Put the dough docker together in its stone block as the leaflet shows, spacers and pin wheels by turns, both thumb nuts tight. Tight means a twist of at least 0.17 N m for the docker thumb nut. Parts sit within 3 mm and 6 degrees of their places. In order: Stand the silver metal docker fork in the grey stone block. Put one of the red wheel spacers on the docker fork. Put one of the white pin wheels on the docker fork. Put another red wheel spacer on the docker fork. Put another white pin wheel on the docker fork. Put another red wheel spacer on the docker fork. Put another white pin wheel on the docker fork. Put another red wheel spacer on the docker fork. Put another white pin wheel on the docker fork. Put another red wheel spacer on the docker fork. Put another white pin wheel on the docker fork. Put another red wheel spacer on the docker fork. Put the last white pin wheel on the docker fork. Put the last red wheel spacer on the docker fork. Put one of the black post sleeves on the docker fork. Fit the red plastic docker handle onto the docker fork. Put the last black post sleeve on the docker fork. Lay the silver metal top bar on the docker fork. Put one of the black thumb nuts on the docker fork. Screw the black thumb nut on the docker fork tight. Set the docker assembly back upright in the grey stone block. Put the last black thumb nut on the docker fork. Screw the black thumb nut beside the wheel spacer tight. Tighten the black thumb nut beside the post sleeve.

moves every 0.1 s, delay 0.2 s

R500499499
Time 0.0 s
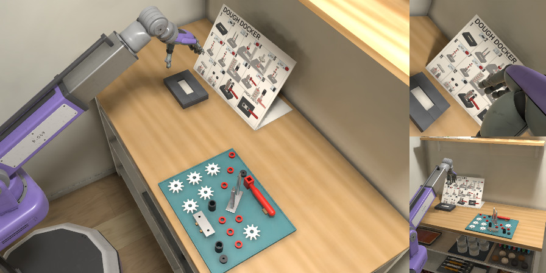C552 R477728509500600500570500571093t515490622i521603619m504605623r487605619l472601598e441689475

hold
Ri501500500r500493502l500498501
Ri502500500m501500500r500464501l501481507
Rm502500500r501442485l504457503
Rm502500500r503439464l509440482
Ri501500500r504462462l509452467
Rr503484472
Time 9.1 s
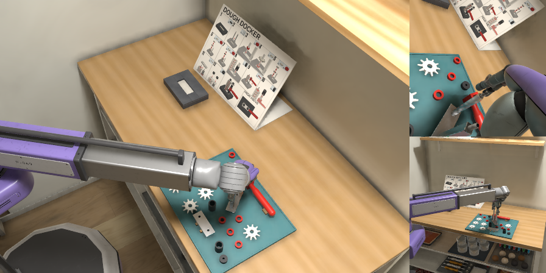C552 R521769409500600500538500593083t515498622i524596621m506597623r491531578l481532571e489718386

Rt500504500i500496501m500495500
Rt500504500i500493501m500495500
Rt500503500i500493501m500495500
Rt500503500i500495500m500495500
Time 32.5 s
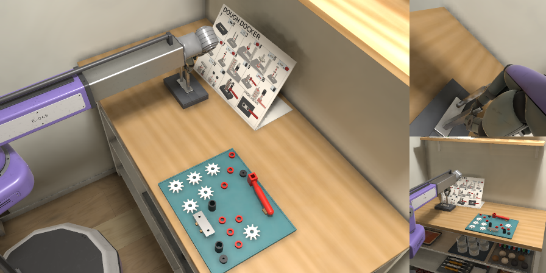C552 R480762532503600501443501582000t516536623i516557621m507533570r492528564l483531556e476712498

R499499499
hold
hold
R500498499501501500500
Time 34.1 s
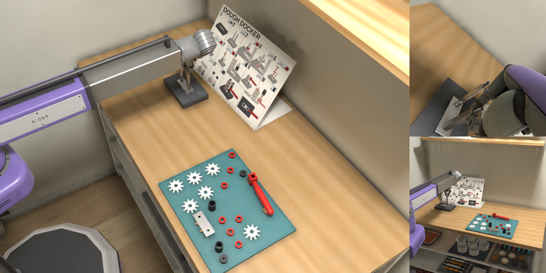C552 R480762532502600502452499587000t514536622i516557621m507533570r492528564l483531556e474713495

R500499500500502500500
R500499501500503501500
R500499501501503501500
R499499500501501500500
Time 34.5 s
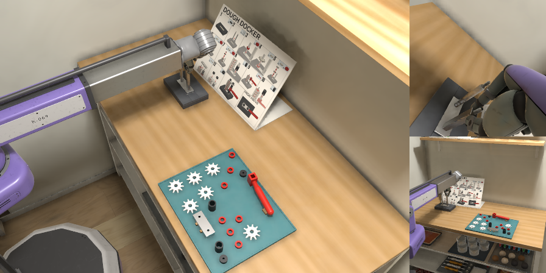C552 R480762532502600502452499588000t515536622i516557621m507533570r492528564l483531556e474713495

hold
R499500499
hold
R499501498
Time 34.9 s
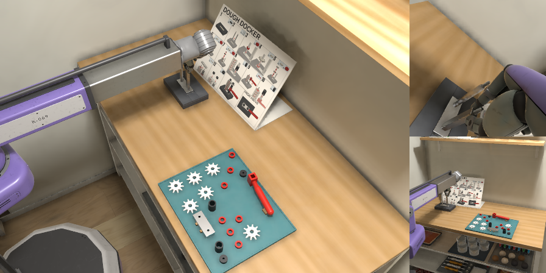C552 R480763533501600503454498589000t515536622i516557621m507533570r492528564l483531556e474713495

R499502498
R500502499
hold
hold
R499502499
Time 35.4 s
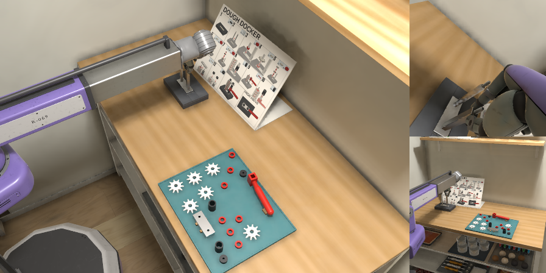C552 R480763533501600503454498589000t515537622i516557621m507533570r492528564l483531556e474713495

hold
Rt505519492i502487496
R500501499
R501500498501500501500
R503499498502500501500
R504500498503500501500
R505500498503500501500
R505500497503500502500
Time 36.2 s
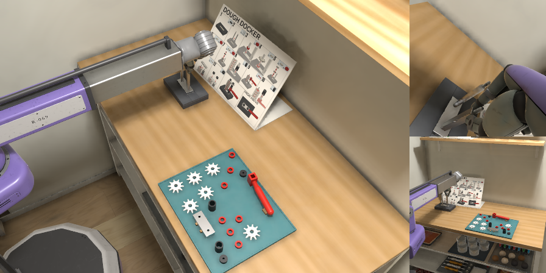C552 R481763532501600504454497589000t516537622i516558621m507533570r492528564l483531556e475714494

R505500497
R504500497
R503500498
R502499499
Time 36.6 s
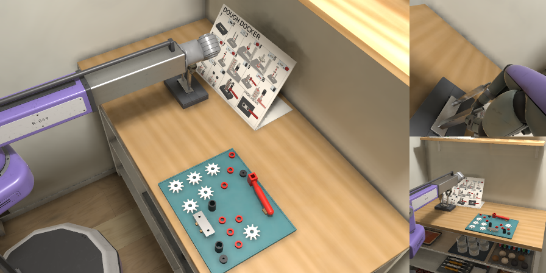C552 R483763532498600507454493589000t516537622i516558621m507533570r492528564l483531556e478715493

R501499499
hold
R499500499
R498500499
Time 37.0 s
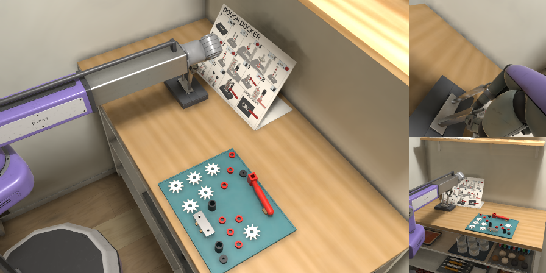C552 R484763532498600507454493589000t516537622i516558621m507533570r492528564l483531556e479715493

R497501498
R497501498
R498501498
hold
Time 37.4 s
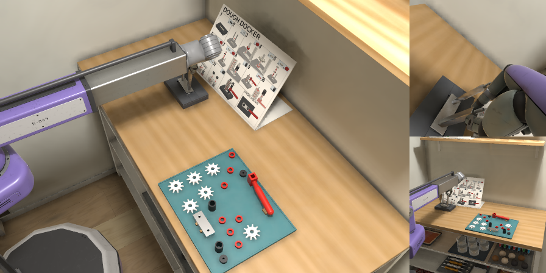C552 R483763532498600508454493589000t516537622i516558621m507533570r492528564l483531556e478715492

hold
R499501499500499500500
R500500500500498500500
R501500500500497500500
R502500500
R501499499501498500500t502519492
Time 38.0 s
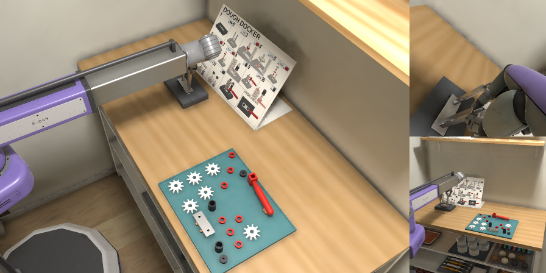C552 R483763532498600508453493588000t516537622i516558621m507533570r492528564l483531556e478715493

R500499499501498500500
R500498499500498500500
hold
hold
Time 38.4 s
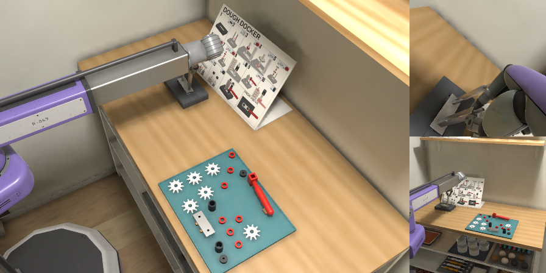C552 R484763532498600508451492587000t516537622i516558621m507533570r492528564l483531556e480715493

R499498499
hold
hold
R499499499
R498499499500499500500
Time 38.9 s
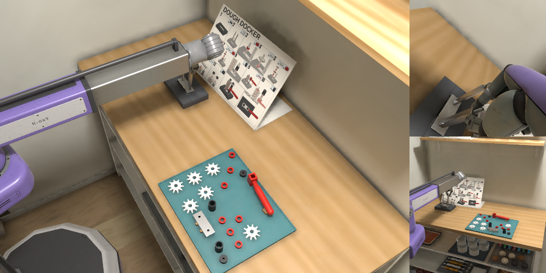C552 R484763532498600508450492586000t516537622i516558621m507533570r492528564l483531556e480715493

R498500498
R498500498
R497500499
R496500500499500499500
R496500500498500498500
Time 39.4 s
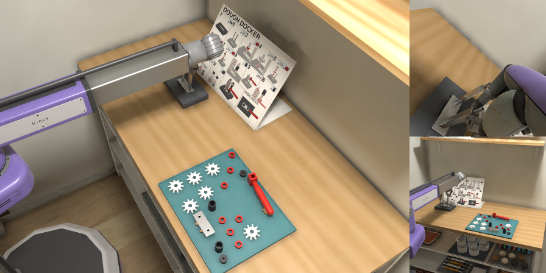C552 R483763532498600507449492586000t516537622i516558621m507533570r492528564l483531556e480715493

R496499500
R497499500498500499500
R498499500498500499500
R498499501498500499500
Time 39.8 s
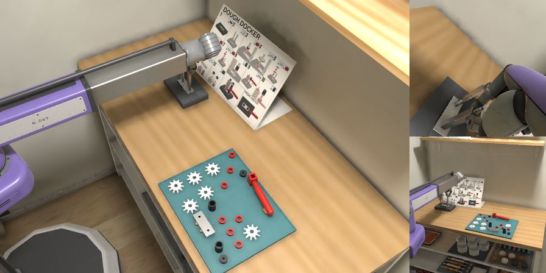C552 R482764532499600506449495586000t516537622i516558621m507533570r492528564l483531556e478715494

R497499501498500499500
R497499501498500499500
R497499500498500499500
R498499500
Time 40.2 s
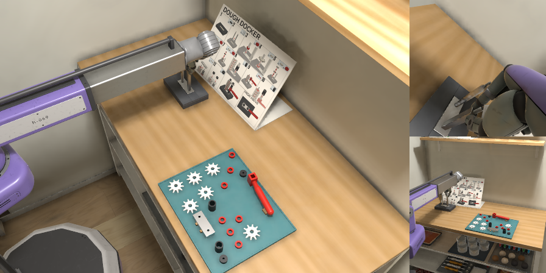C552 R481764532501600503449498586000t516537622i516558621m507533570r492528564l483531556e477714496

hold
hold
R499501499
R499502499
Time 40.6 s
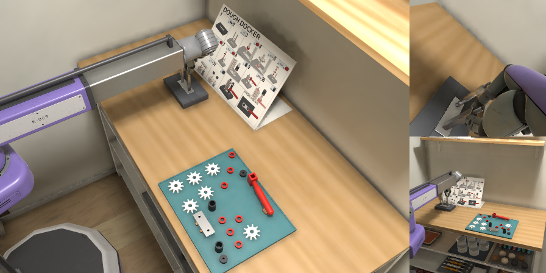C552 R481764533502600501449500586000t516537622i516558621m507533570r492528564l483531556e476714497

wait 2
R500500499t501510496i501493498r500500499
R499499499t501500500i500499500r500500499
Rt500499500i500501500r499500500
R499499499t500499500r499500500
Rr500500499
Rt500499500i500501500m500500501r500500501l500500501
Rt500496500i499505501m500500502
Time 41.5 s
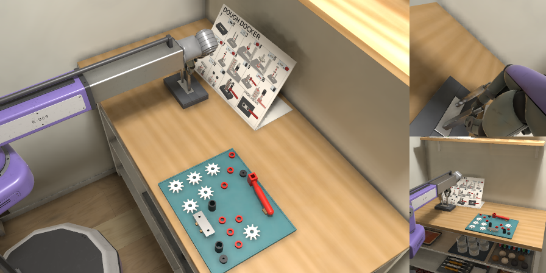C552 R480764533502600501449500586000t515535622i516560622m507533570r492528564l483531556e476714497

Rt500492499i499509501m500501508r500500505l500499505
Rt500492500i499508501m500502511r500502509l501499507
Rt500495500m500501506l500500506
Ri500501500m500501506r500501505l500500506
R499497499m500501505r500501505l499502507
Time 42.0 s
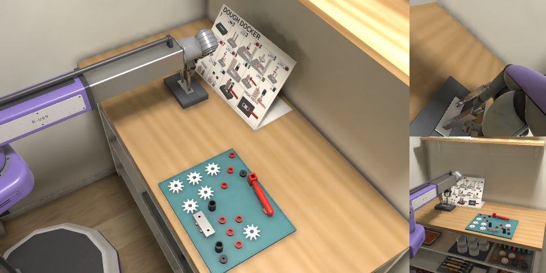C552 R480764533502600501449500586009t515527622i515568623m507534579r492529572l483530562e476714497

R499493498500501500500r500501504l500502506
R499489498500503500500m499501503
R499487498500504500500m499501503
R499486499500507500500l500500501
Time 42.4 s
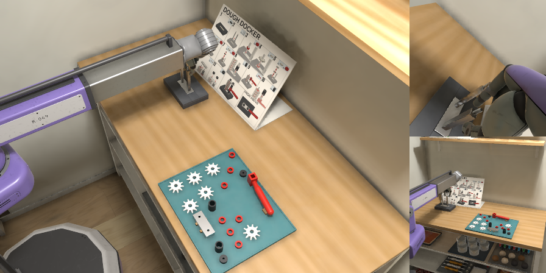C552 R480763532502600501450500586010t515526622i515568623m507535584r492531578l482532569e476713497

R500483499500511500500m500501501
R500481499500513501500
R500483499500512501500
R500488499500509501500
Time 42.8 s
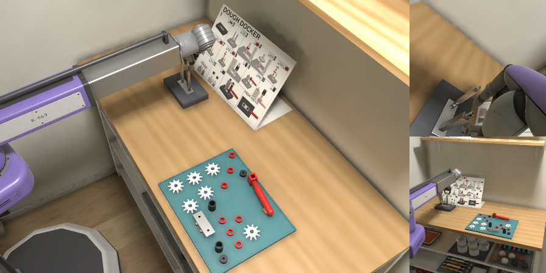C552 R481757532501600500460500592011t515526622i515568623m506536587r492531578l482532570e473709495

hold
R499497499500502500500
hold
hold
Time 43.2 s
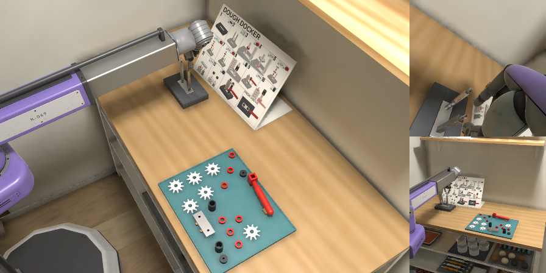C552 R481753532500600500470500595011t515526622i515568623m506536587r492531578l482532570e471705494

R502499493500503500500t500499500i500502500
R505499485500506500500t500497500i500504500
R507499474500511500500
R510500466500514500500
